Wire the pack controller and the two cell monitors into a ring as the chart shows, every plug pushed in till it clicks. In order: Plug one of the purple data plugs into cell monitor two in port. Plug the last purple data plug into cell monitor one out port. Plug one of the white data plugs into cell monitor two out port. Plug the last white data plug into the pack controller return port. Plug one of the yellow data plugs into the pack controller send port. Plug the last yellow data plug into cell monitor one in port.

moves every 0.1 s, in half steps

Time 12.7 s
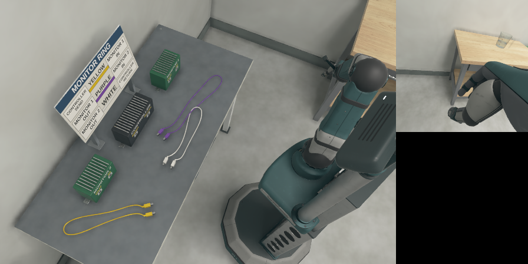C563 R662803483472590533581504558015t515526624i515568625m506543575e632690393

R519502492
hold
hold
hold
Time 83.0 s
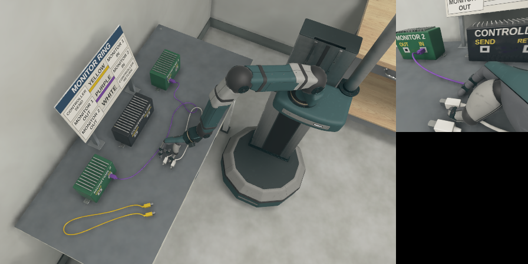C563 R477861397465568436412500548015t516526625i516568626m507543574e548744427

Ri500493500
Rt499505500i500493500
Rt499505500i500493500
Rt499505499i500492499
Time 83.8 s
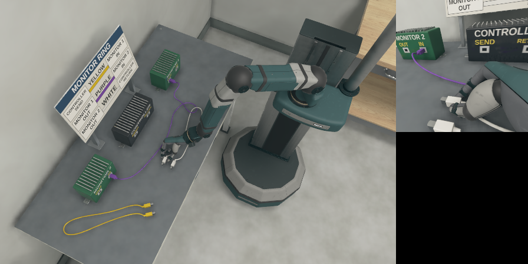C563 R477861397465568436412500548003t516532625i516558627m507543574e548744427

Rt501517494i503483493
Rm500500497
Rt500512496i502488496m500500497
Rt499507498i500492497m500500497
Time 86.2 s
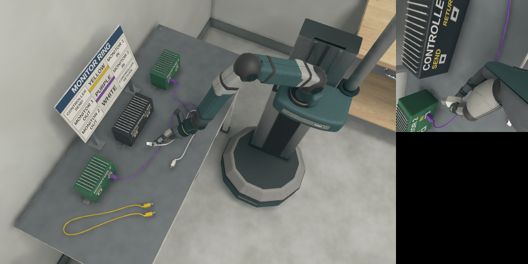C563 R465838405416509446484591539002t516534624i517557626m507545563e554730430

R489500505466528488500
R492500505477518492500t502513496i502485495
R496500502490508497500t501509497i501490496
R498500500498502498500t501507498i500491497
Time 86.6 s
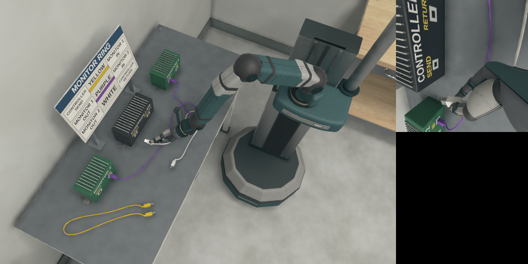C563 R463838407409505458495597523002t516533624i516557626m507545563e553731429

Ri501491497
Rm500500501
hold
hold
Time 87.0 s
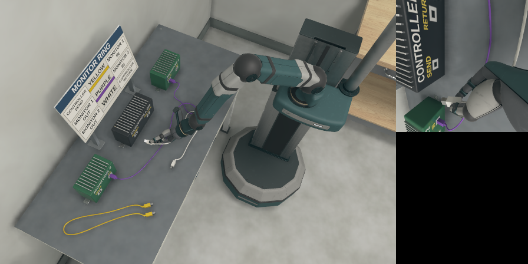C563 R463839407409506458496597523003t516533624i516557626m507545563e553731429

hold
hold
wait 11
B502500500
B509500500
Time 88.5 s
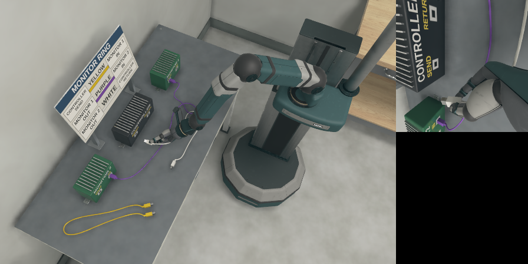C563 R463838406409506458495597523003t516533624i516557626m507545563e553731429

B520500500
B530500501
B539500501
R500500500t502508498 B547500501
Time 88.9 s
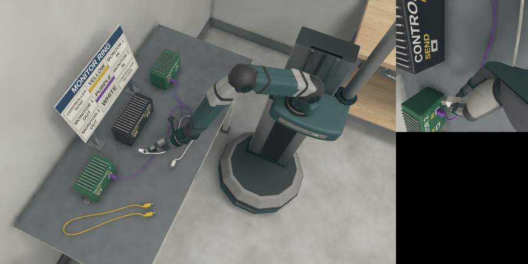C563 R457838393410506458495597523003t516533624i516557626m507545563e548731418

B554500500
B559500500
B564500500
B567500501
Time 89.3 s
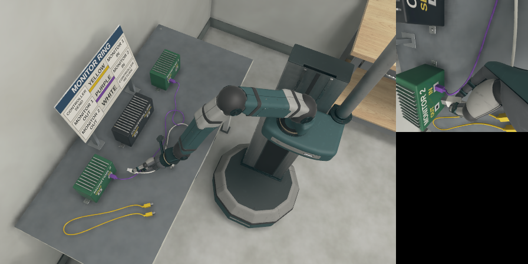C563 R446838368410506458495597523003t517533624i516557626m507545563e538730395

B568500501
B566500500
B564500500
B561500500
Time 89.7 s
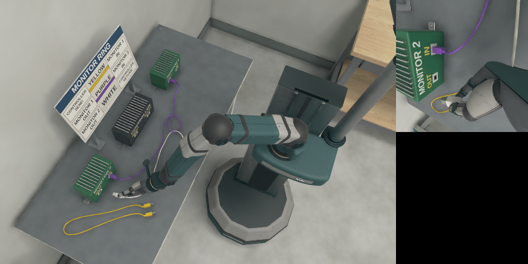C563 R434838342410506458495597523003t517533624i516557626m507545563e526730368

B556500500
B548500500
B540500501
B531500501
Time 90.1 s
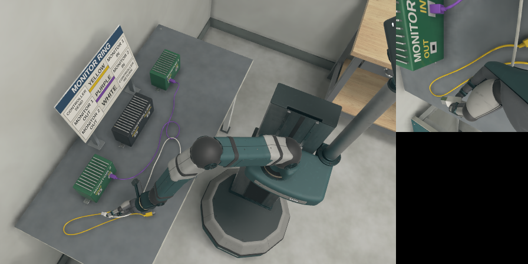C563 R426839323410506458495597523003t517533624i516557626m507545563e518730348

B521500500
B511500500
hold
hold
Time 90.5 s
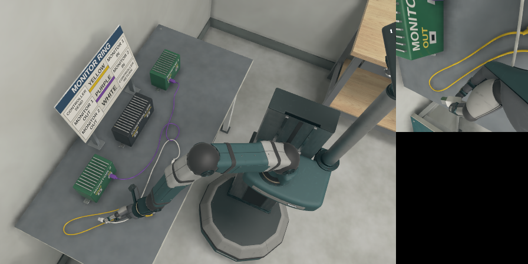C563 R425838319410506457495597523003t517533624i516557626m507545563e515730342

hold
hold
hold
hold
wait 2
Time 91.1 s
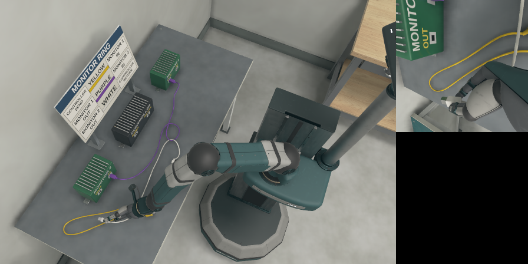C563 R425838319410506457495597523003t517533624i516557626m507545563e515730342

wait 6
Rt502508498
Rt503508498
Rt504507498
hold
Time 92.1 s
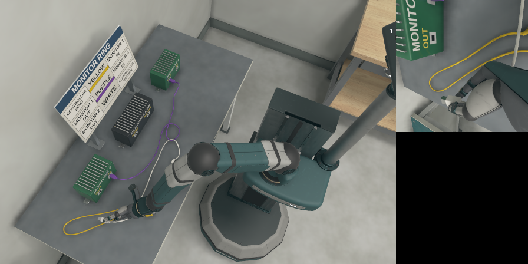C563 R425838319410506457495597523003t518533625i516557626m507545563e515730343

Ri501492497
Rt500507498
hold
hold
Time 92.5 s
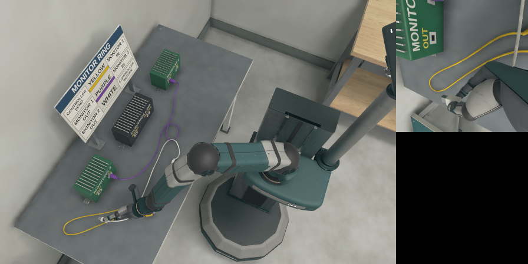C563 R425838319410506457495597523003t520533624i516557626m507545564e515730343

hold
hold
hold
hold
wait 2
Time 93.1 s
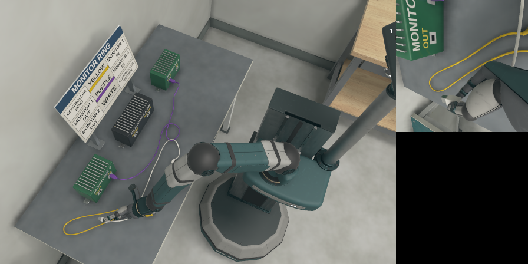C563 R425838319410506457495597523003t520533624i516557626m507545564e515730343

hold
hold
hold
hold
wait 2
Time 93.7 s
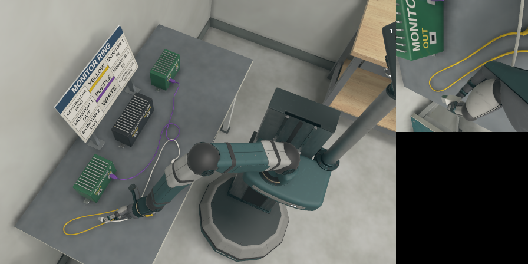C563 R425838319410506457495597523003t520533624i516557626m507545564e515730343

R500510518498504500500
R500520536498508498500
R499526550498510498500
R500530556498512498500
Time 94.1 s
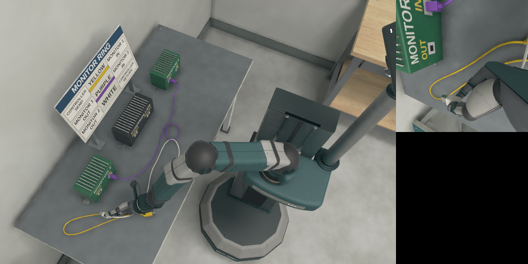C563 R424842326408506462497598522003t520533624i516557626m507545564e514733345

R500532560496514498500
R500532560496514498500
R500534562496514498500
R498530559498514498500
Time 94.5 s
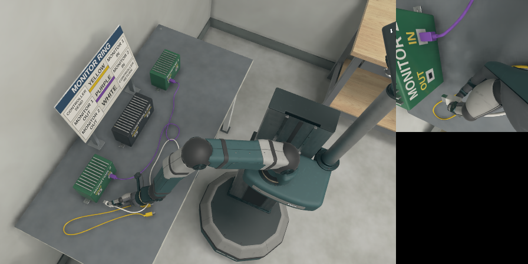C563 R424849339404506471500598519003t520533624i516557626m507545564e510738350

R493526551498512498500
R488518539498510498500
R480510524
R477502512
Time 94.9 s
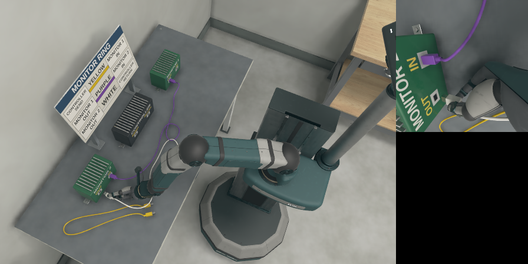C563 R421853348403507478503598517003t520533624i516557626m507545564e508741354

R485500508
hold
hold
hold
R494498499
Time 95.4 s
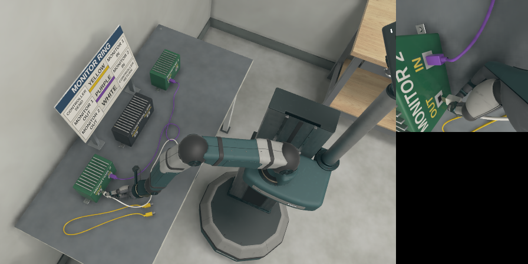C563 R419854349403507478503598518003t520533624i516557626m507545564e508742355

R490498497
R492498497
R496498498
R496500500
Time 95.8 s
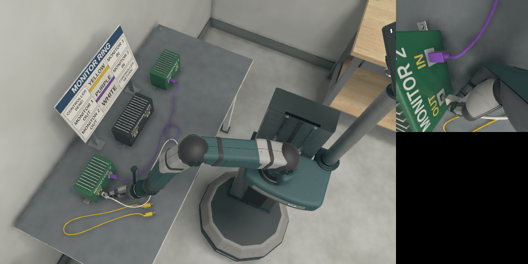C563 R418853348403507478503598518003t520533624i516557626m507545564e508743355

R496500500
R496500502
R496498502
R498498502500500500500
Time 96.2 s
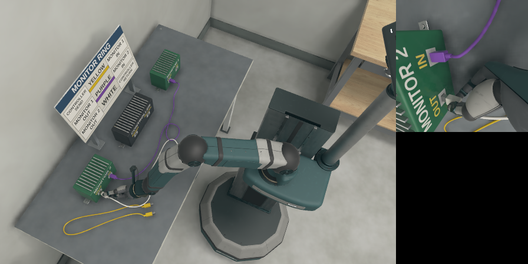C563 R417853349403507478503598518003t520533624i516557626m507545564e508743355

R498500504
R499500506
R498500504500502500500
R496498502
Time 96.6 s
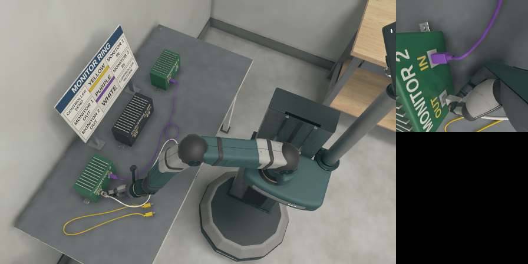C563 R417853349403507478503598518003t520533624i516557626m507545564e508743355

R494498503
hold
hold
R496500502t496503499i500497499m499499511
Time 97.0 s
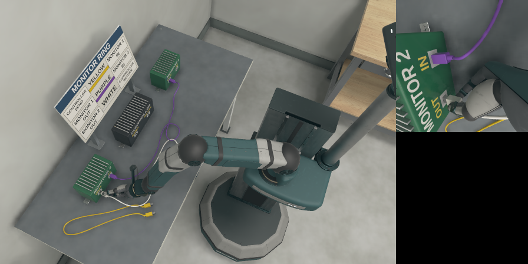C563 R417853350403507479503598518003t519533624i516557626m507545564e508743355

Rt497510497i502490497m499499509
R496502502t498518494i503482493m500500504
Rt502526490i505474488m500500497
R496500502t503529488i506471485
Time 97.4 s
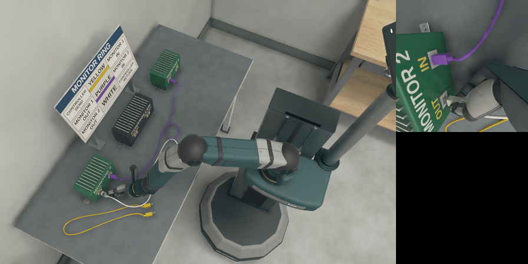C563 R416853350403507479503598518002t517534624i516557626m506544570e507743355

R492498505t503531486i506469483m500500497
R490496505m500500497
R486494505m500500497
R485494508498502502500m500500497
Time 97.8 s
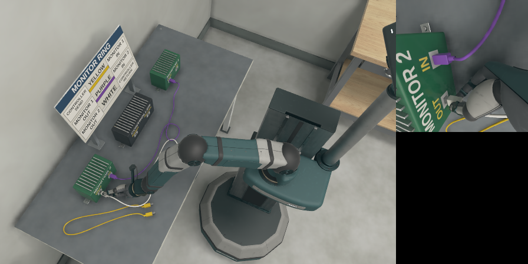C563 R416853350403507479504598518001t517535624i516557626m506544566e507743356

R485494508
R483492508m500501498
R479492508
R477492508t504529487m500501498
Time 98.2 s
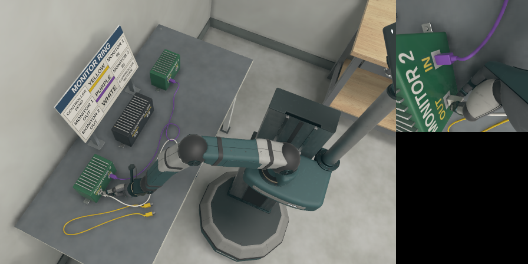C563 R415853351402507480504598518001t516536624i516558626m506545564e507744356

R477492510500502502500t503529486
R481492508
R477492508
hold
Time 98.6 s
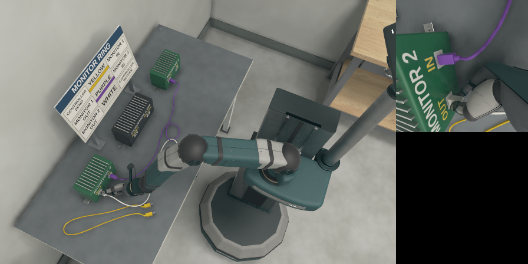C563 R414853351402508480504598517000t516536623i516558626m506545563e507744356

hold
R486496505t503526489i506470485
R496498500t502521492i505474489
R500500500500498502500t501517494i504478491
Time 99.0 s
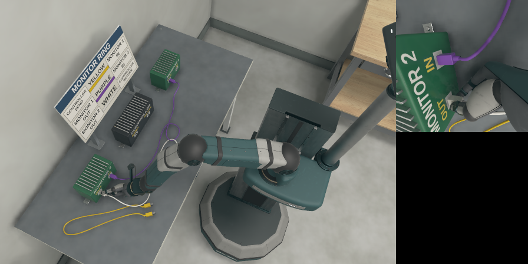C563 R414853351402507480504598517001t516535624i516558626m506545563e507744356

R504500500t501515495i504481493
R506500499t500514495i503483493
R506500499t499513496i501484494
R504500500t498512496i500485494
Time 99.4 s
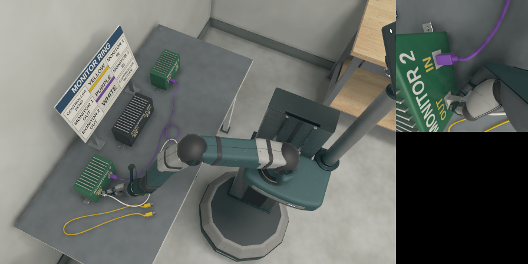C563 R415853351402507480503598517002t517534624i516558626m506545563e507744356

Rt498511496i502486495
Ri502487496
Rt498511497
Rt499508498i502490497
Rt500503499i501496499
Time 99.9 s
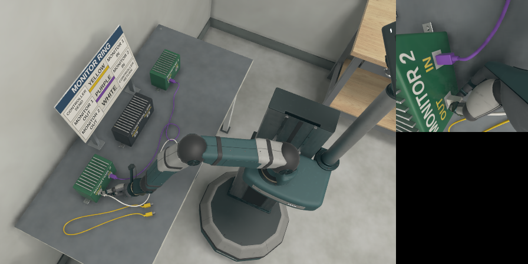C563 R415853351402507480503598517003t517534624i516558626m506545563e507744356

Rt500499500i500501500
R504500500t500497500i499503500
Rt499495500i499505499
Rt498490500i499510499m500499505
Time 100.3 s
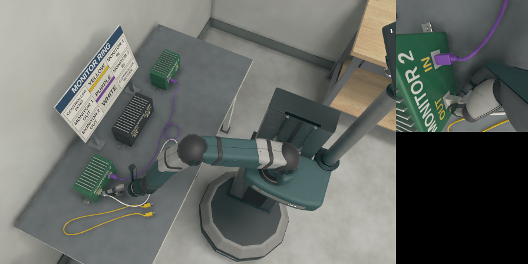C563 R415853350402507479503598518008t517530624i515562626m506545563e507744356

Rt498494500i499508499m500499504
Ri500505500m500499508
Rm500500505
hold
